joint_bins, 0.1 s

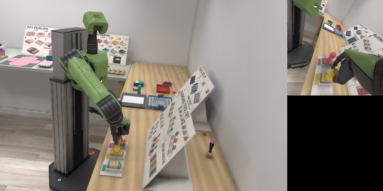R joints -44 133 63 83 62, 484 -424 98, -3 0 -100, 4 100 0, 9, tips 6 29 124, 24 62 125, 7 45 70, -11 42 62. Torso joints 514. Base. Camera 901 -1198 675, -35 85 -39, 90 42 10

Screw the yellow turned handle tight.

128 128 128 128 128 0 129 128 127 126 128 128 128 128 128 128 128 128 128 128 128 128
